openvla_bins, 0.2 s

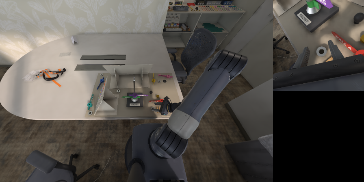R 153 134 769, -69 8 72, 44 -75 50, 53. Base. Head 0 56. Camera 778, 0 -56 -83

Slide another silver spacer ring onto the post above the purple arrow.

128 130 132 128 128 128 112 128 128 128 128 128
